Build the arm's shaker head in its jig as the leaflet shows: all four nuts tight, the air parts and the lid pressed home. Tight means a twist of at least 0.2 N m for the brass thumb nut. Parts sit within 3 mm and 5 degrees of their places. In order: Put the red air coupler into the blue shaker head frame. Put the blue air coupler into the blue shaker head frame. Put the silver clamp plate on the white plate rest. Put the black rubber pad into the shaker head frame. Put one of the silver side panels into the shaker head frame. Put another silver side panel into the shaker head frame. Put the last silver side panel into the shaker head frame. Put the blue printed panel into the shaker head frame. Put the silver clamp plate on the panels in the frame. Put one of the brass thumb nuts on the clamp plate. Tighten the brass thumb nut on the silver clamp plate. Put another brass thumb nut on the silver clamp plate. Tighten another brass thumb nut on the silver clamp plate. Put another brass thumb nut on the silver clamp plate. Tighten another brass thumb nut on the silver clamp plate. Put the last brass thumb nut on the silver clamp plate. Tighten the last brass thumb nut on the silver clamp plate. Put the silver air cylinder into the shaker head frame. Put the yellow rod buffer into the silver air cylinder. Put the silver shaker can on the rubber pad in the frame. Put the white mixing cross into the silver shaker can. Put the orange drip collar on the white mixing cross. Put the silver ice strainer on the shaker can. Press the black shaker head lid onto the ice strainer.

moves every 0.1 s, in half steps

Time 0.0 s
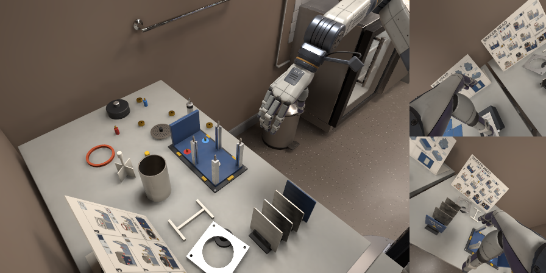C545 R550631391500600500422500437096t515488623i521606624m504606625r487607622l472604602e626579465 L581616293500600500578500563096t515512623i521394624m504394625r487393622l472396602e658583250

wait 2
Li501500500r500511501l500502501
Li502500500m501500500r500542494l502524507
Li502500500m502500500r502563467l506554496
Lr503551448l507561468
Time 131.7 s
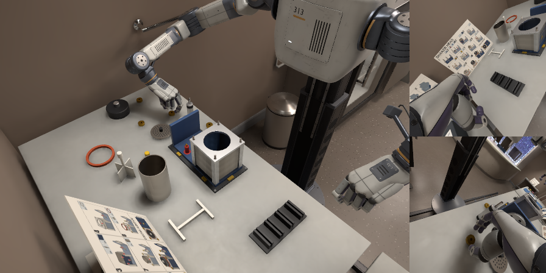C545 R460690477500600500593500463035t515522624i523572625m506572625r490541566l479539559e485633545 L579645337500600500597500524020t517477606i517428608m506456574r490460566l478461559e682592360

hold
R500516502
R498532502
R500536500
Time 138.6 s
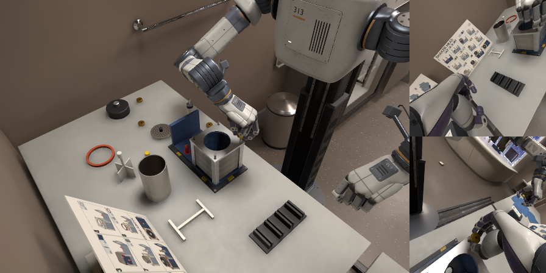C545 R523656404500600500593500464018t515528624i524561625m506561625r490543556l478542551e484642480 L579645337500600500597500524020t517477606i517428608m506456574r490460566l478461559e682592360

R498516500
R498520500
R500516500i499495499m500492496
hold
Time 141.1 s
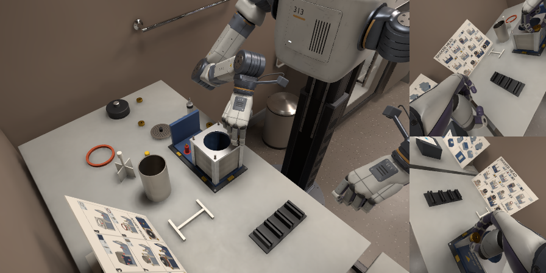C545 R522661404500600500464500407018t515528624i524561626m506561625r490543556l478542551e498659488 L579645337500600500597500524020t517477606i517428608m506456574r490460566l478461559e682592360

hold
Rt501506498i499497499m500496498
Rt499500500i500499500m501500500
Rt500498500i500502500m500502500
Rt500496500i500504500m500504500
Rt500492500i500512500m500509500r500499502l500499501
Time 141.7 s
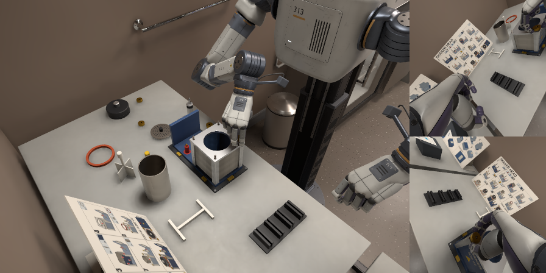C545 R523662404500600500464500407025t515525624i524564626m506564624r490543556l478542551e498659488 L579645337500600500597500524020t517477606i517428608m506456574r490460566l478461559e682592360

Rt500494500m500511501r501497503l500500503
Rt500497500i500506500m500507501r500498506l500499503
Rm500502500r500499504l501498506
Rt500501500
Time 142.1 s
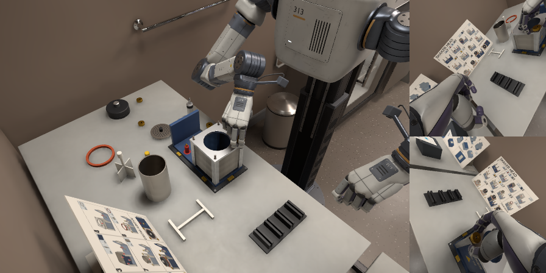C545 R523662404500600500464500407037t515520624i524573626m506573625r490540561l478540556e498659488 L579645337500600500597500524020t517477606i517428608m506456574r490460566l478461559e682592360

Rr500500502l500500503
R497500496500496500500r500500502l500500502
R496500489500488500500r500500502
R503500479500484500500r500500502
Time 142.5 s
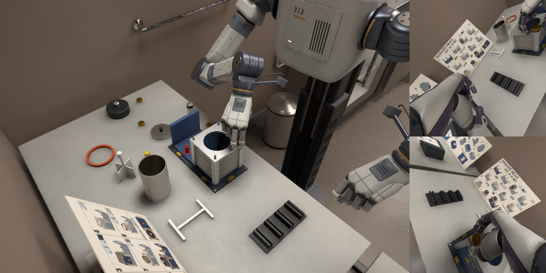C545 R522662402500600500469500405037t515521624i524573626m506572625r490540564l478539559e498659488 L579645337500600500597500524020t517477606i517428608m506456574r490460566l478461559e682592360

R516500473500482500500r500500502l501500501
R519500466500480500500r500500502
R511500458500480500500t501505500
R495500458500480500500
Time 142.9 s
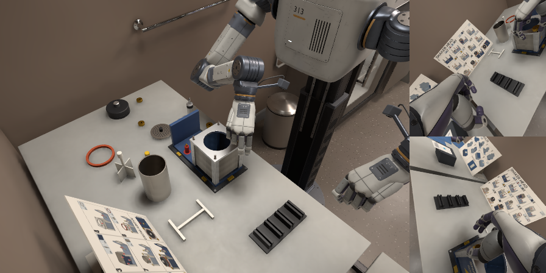C545 R525662397500600500480500402043t517515625i524573626m506572625r490540566l479539560e497657483 L579645338500600500597500524020t517477606i517428608m506456574r490460566l478461559e682592360

R478500465500480500500t498509499
R469500485500480500500t497508499
R466500506500482500500t495505499
R476500526498480500500t496501500
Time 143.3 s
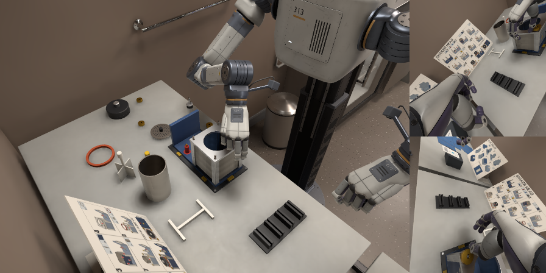C545 R520662393500600501495501400030t516527624i524573626m506572625r490540566l479539560e494654483 L578646337500600500597500524020t517477606i517428608m506456574r490460566l478461559e682592360

R490500538498480500500t497498500
R509502541500480500500t498496501
R525502536502480498500t501492501
R536500522500480498500t503490502
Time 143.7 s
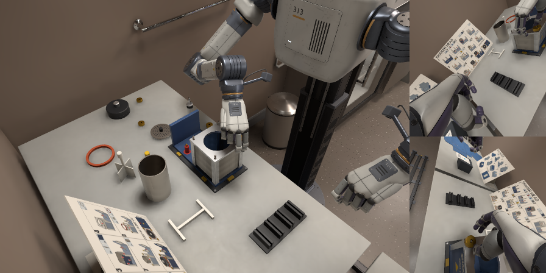C545 R520662400499600500507500400031t508526623i524573626m506572625r490540566l479539560e491654490 L578645337500600500597500524020t517477606i517428608m506456574r490460566l478461559e682592360

R543500503500480498500t507492501
R542500483500480500500t509497501
R533500466500480500500t509502500
R513500459500482500500t507507500
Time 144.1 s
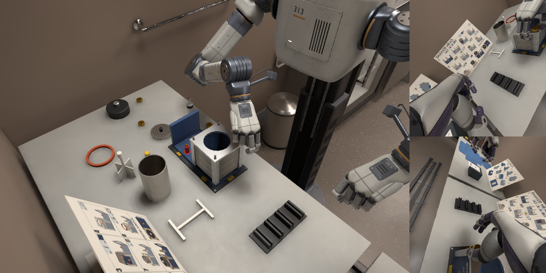C545 R528662397500600500523500403044t518513625i524573626m506572625r490540566l479539560e492654487 L579645337500600500597500524020t517477606i517428608m506456574r490460566l478461559e682592360

R495500460500482500500t502509499
R479500475500480500500t499508499
R468500493500480500500t495506499
R468500516500480500500t494502500
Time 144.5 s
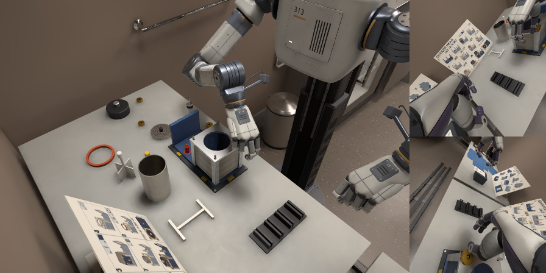C545 R525662393500600500535501406030t520528623i524573626m506572625r490540566l479539560e490651483 L579645337500600500597500524020t517477606i517428608m506456574r490460566l478461559e682592360

R475500531500480500500t494498501
R489502541500480500500t494493501
R504504544500480498500t497488502
R521504537500480498500t501485503
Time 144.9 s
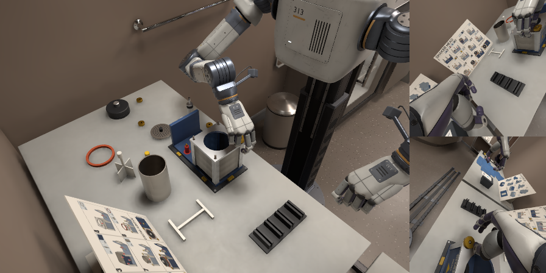C545 R522662400500600500548500412031t507527623i524573626m506572625r490540566l479539560e487650489 L578646337500600500597500524020t517477606i517428608m506456574r490460566l478461559e682592360

R539502524500480500500t506485503
R547500502502480500500t509492502
R544500482502480500500t509499501
R529500467500480500500t506504500
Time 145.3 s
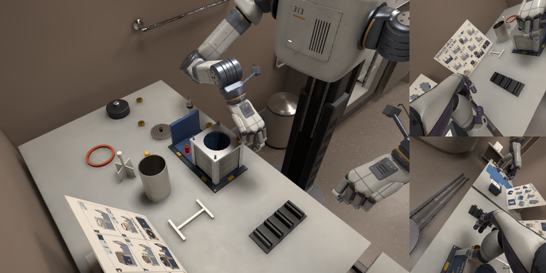C545 R529662401500600500558501419047t516510626i524573626m506572625r490540566l479539560e488650487 L579645338500600500597500524020t517477606i517428608m506456574r490460566l478461559e682592360

R510500462500482500500t502508499
R491500469500482500500t498511499
R475500482500480500500t494509499
R465500498498480500500t492506499
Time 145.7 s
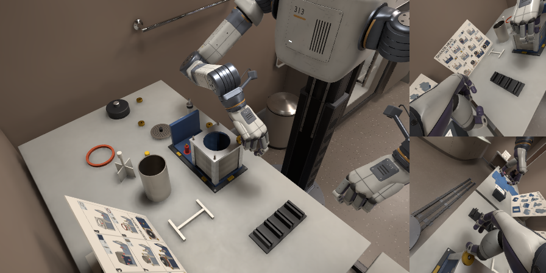C545 R530662395500600500568501427034t524523624i524573626m506572625r490540566l479539560e488648481 L579645337500600500597500524020t517477606i517428608m506456574r490460566l478461559e682592360

R462500517500480500500t490500499
R469502532500480500500t490495500
R481504544500480500500t493488502
R502506544502480500500t497483504
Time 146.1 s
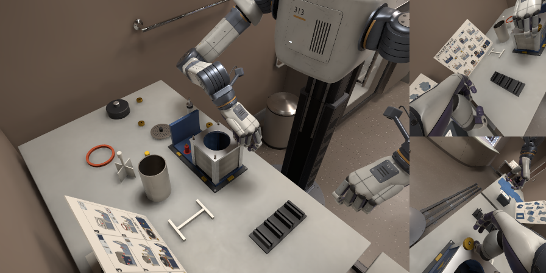C545 R525661400500600499579500438026t506531621i524573626m506572625r490540566l479539560e486646484 L579646337500600500597500524020t517477606i517428608m506456574r490460566l478461559e682592360

R521504537502480500500t503482504
R540504521502480500500t509487503
R547500502500480500500t512496501
R542500483500480500500t511503501
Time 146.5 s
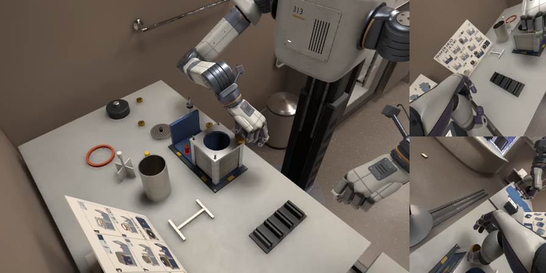C545 R530662404499600500586500448051t512507625i524573626m506572625r490540566l479539560e486646484 L578645338500600500597500524020t517477606i517428608m506456574r490460566l478461559e682592360

R527500469500480500500t507511500
R513500469500484498500t501516500
R505500481t496516499
Rt494511499
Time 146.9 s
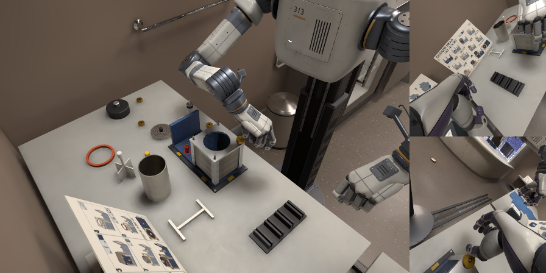C545 R534662399500600500590500457036t520522625i524573626m506572625r490540566l479539560e488645477 L579645337500600500597500524020t517477606i517428608m506456574r490460566l478461559e682592360

Rt493507499
Rt495500500
Rt497497500
hold
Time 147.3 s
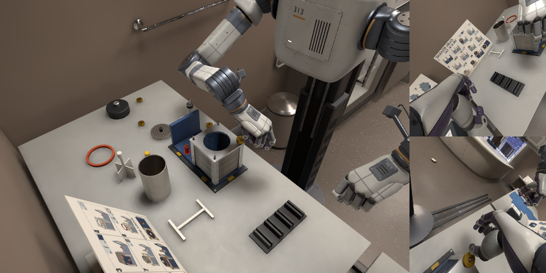C545 R533662399500600500591500458035t515523624i524573626m506572625r490540566l479539560e488645477 L579645337500600500597500524020t517477606i517428608m506456574r490460566l478461559e682592360

R495502495500496500500
R482502491500488500500t500499500
R470500493500482500500
R460500505500480502500t498496501
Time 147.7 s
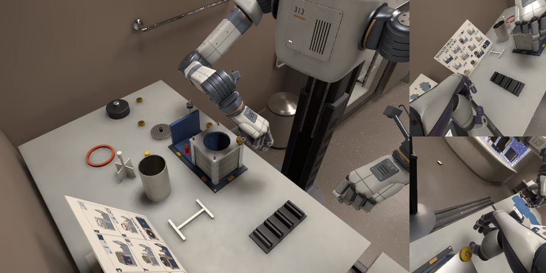C545 R531662398500600500593499464030t517527623i524573626m506572625r490540566l479539560e487644476 L579645337500600500597500524020t517477606i517428608m506456574r490460566l478461559e682592360

R461502519502480502500t498492501
R467502534502480500500t499488502
R485504543502480500500t503485503
R505502544500482500500t507487502
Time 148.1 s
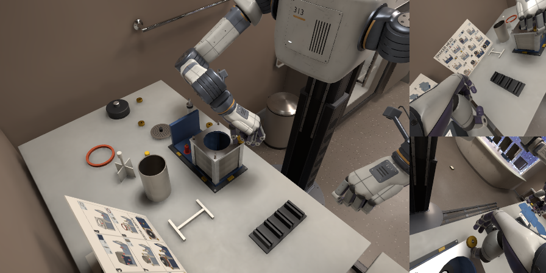C545 R526662403500600500598500479041t510517625i524573626m506572625r490540566l479539560e485642478 L578646337500600500597500524020t517477606i517428608m506456574r490460566l478461559e682592360

R528500534500482500500t509495501
R541500515500480500500t506500500
R542500495502480500500t503503500
R533500480500480500500t500506500
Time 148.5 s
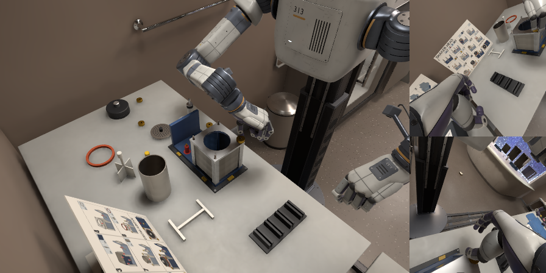C545 R532662407500600500600500490044t520513625i524573626m506572625r490540566l479539560e486643477 L579645338500600500597500524020t517477606i517428608m506456574r490460566l478461559e682592360

R514500473500480500500t497507499
R495500470500480500500t493508499
R475500474500480500500t492504499e493470471
R461502484500480500500t491499500e482466487
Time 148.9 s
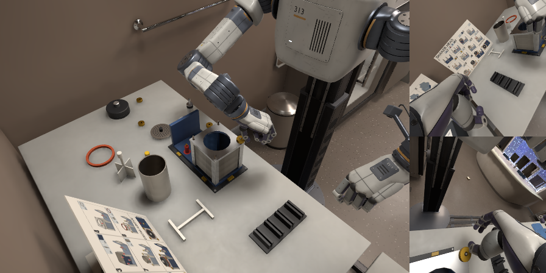C545 R532661401500600500600500506029t518528623i524573626m506572625r490540566l479539560e487640470 L579645337500600500597500524020t517477606i517428608m506456574r490460566l478461559e682592360

R456502502500480500500t492495501e480472499
R457502520500480500500t495491501e480480512
R469502534500482500500t500489502e475478521
R489502541500482500500t504490502e475482522
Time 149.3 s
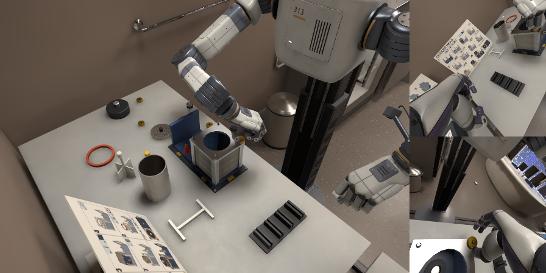C545 R526661404500600500598500518036t506521623i524573626m506572625r490540566l479539560e483635471 L579646337500600500597500524020t517477606i517428608m506456574r490460566l478461559e682592360

R511502539502480500500t508495501e488492512
R530500531502480500500t510502501e496496501
R543500517502480500500t508508500e498486488
R553500503500480500500t504512500e503482473
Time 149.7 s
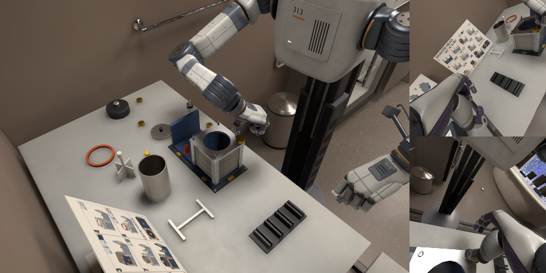C545 R531662410500600500595500533044t520513625i524573626m506572625r490540566l479539560e481633472 L578645337500600500597500524020t517477606i517428608m506456574r490460566l478461559e682592360

R546500484500480500500t499513499e511480459
R520498460500480500500t496508499e512468449
R486500454500482500500t497502500e502450453
R457500461500482500500e492440467
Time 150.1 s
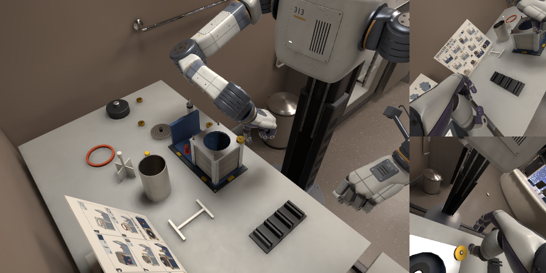C545 R534662403499600500589500545035t516523624i524573626m506572625r490540566l479539560e483626462 L579646337500600500597500524020t517477606i517428608m506456574r490460566l478461559e682592360

R442500482500480498500e482438487
R438500507500480498500t499499500e479456506
R452500518500486500500e482478515
R476500514
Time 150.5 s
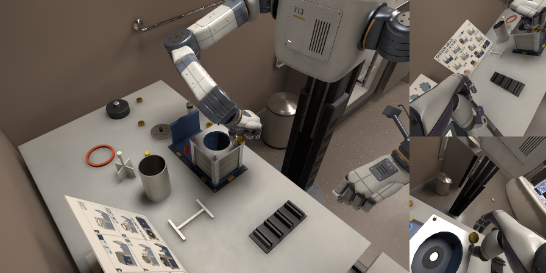C545 R523662404500600500583500555036t515521625i524573626m506572625r490540566l479539560e479617462 L578645337500600500597500524020t517477606i517428608m506456574r490460566l478461559e682592360

hold
R500500500
hold
R500500500500498500500t500506500i500494500m500496501
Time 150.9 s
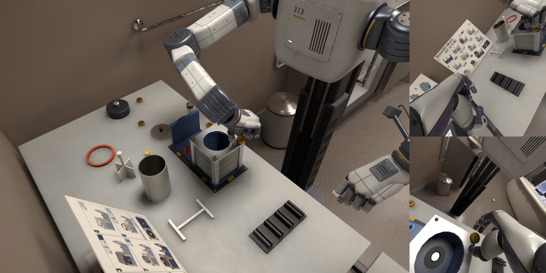C545 R523662404500600500583500555036t515521625i524573626m506572625r490540566l479539560e479617463 L579645337500600500597500524020t517477606i517428608m506456574r490460566l478461559e682592360

hold
R498502500i500493499m500495500
Rt500505500i500493500m500494500
R498500500500508500500t500500499m500494500
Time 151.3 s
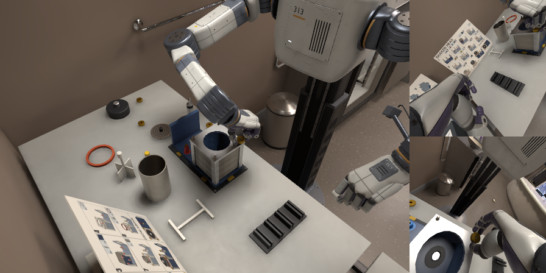C545 R522662404500600500583500556022t515527625i524564626m506565626r490540566l479539560e479617463 L579645337500600500597500524020t517477606i517428608m506456574r490460566l478461559e682592360

R500500502500546500500i500495500m500495500
R500500502500586500500t500499500i499499500
R498500502500610500500t501507499i499497499m500498499e461514592
R498500500498616500500t501511498i499495498m500496498r500500498l500500498
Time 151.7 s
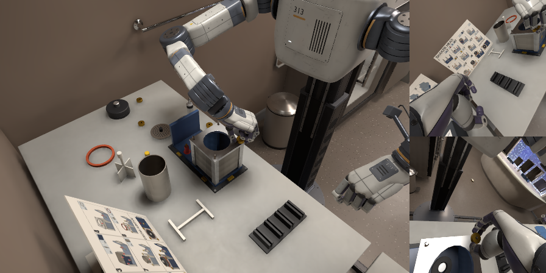C545 R523662404500600501600500500020t515528624i524562626m506564626r490540566l479539560e474620474 L579645337500600500597500524020t517477606i517428608m506456574r490460566l478461559e682592360

R498500500498616500500t501513497i499493498m500494497r500500497
R500500498498616500500m500492497l501500497
R500498498498612500500t501510498r500500497
R498498498498606498500r500500497l501501497e493508556
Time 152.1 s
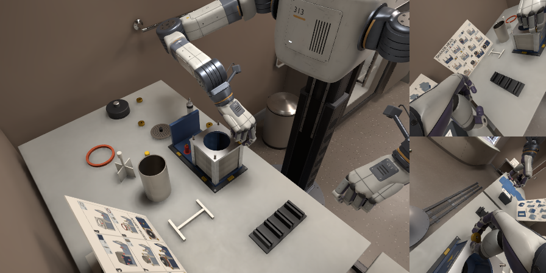C545 R523662404499600501571501430018t515529624i524561626m507564626r490540562l479539557e469621491 L579645337500600500597500524020t517477606i517428608m506456574r490460566l478461559e682592360

R498498498498602498500
R498500498498602500500m499492497r500500497l500500498
R498500500500604502500l500500498
R498498500500610500500r500501497l500500498
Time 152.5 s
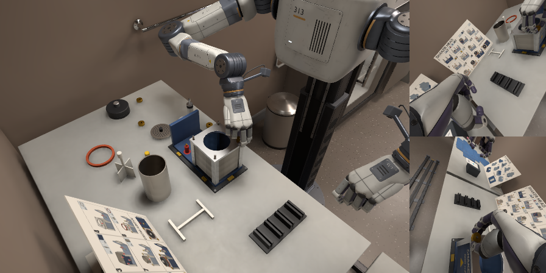C545 R523662404500600501517501402018t514530624i524561626m507565626r490540559l479540554e470625495 L579645337500600500597500524020t517477606i517428608m506456574r490460566l478461559e682592360

R496500499500616500500
R494500499500618502500t504509498m499490496r500501498l500501498
R494498501500606502500
R498498502500584502500t504510497m500493497r500501499
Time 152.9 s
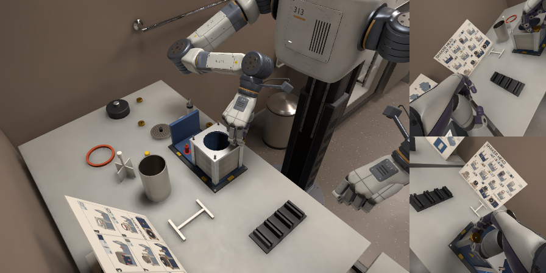C545 R523662404501600500437500422018t513529624i524561626m506563625r490541557l478541552e479635481 L579645337500600500597500524020t517477606i517428608m506456574r490460566l478461559e682592360

R500500502500564502500
R502500502500556502500e508466438
R501500504502548502500t507511498r499502499l500501499e479410437
R497500505502530502500e476418457
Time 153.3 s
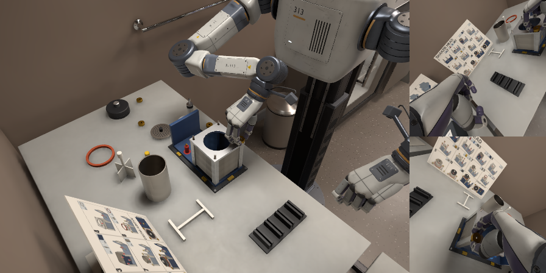C545 R523662404500600499414499450018t514529624i524561626m507565626r490543556l478542551e481630469 L579645337500600500597500524020t517477606i517428608m506456574r490460566l478461559e682592360

R497500505502512500500
hold
hold
Rt503510497i498494498m499494498
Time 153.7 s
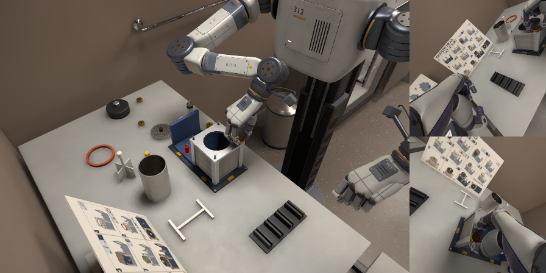C545 R523662404500600499412500452018t515529625i525561626m507563625r490543556l478542551e480626467 L579645337500600500597500524020t517477606i517428608m506456574r490460566l478461559e682592360

Rt501504499i499497499m500498499e498492498
Rt499500500i500501500m500501500e495484497
Rt500497500i500502500m500503500
Rt500496500i500504500m500505500
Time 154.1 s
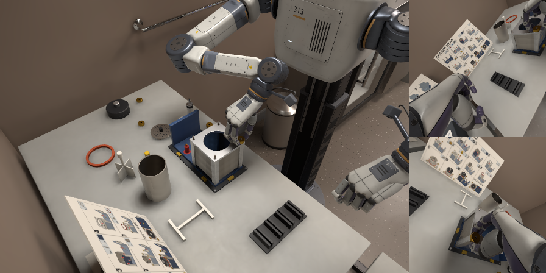C545 R523662404500600500412500452023t515527625i525564626m507565625r490543556l478542551e479624467 L579645337500600500597500524020t517477606i517428608m506456574r490460566l478461559e682592360

Rt500491500i500511500m500509500r500499502l500499501
R500500500t500494500i499511499m500506500r500498506l501498505
Rt500497500i499506499r500499504l500498504
Rr501497504l501498506
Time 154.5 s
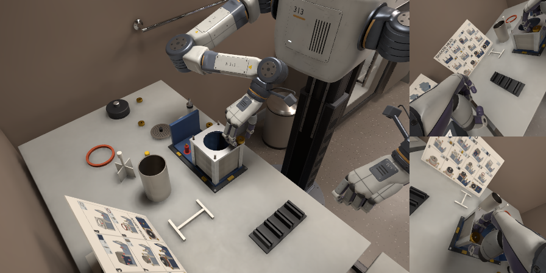C545 R523662404500600500412500452037t515521625i524574625m507572625r490542560l478540555e479624467 L579645337500600500597500524020t517477606i517428608m506456574r490460566l478461559e682592360

Ri500499500r501498504
Rl501499504
Rr500500502
Ri500499500r499500502
R500496500
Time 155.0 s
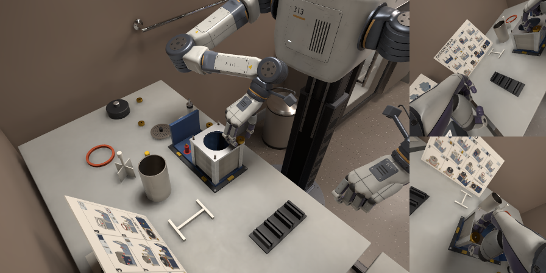C545 R523662404500600500412500452037t515521625i524573625m507572625r490540564l479539559e479624467 L579645337500600500597500524020t517477606i517428608m506456574r490460566l478461559e682592360

R500492500
R500492500500472500500r500501501
R500496500500434500500e460466551
R498500502500408500500
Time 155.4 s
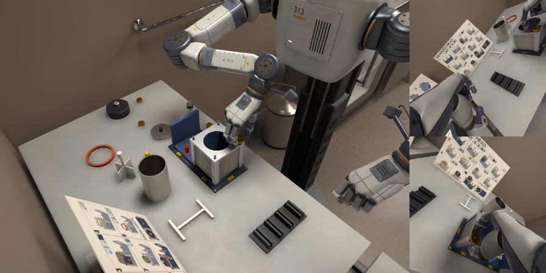C545 R523661404500600500419500442036t515521625i524572625m507572625r490540566l479539559e476621471 L579645337500600500597500524020t517477606i517428608m506456574r490460566l478461559e682592360

R498500502500400500500
R500500502500400500500e460456586
R500500500500398498500
R500500500500400498500
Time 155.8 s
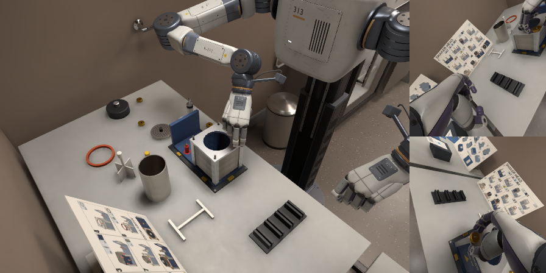C545 R523661404499600501483501402036t515521625i524572625m507572625r490540566l479539559e468612487 L578645337500600500597500524020t517477606i517428608m506456574r490460566l478461559e682592360

R500500500500402498500
R498498500500406498500
R498498498499412496500
R498500498499416496500
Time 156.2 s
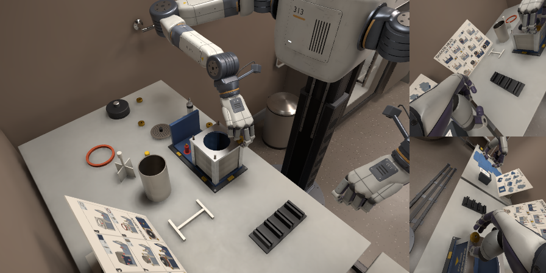C545 R522661405499600501546502411036t515521625i524572625m507572625r490540566l479539559e465605493 L579645337500600500597500524020t517477606i517428608m506456574r490460566l478461559e682592360

R500500498498414498500
R502498498498416498500
R502498498500444498500
R500500498500474498500
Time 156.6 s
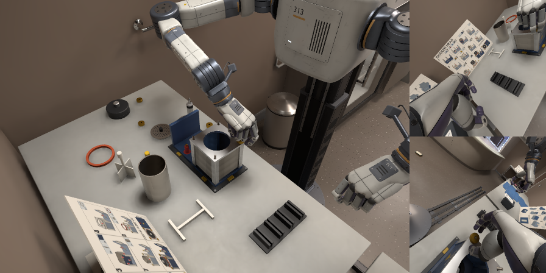C545 R523661404500600500584500446036t515521625i524572625m507572625r490540566l479539559e466606488 L579645337500600500597500524020t517477606i517428608m506456574r490460566l478461559e682592360

R500500500
R500500502
hold
hold
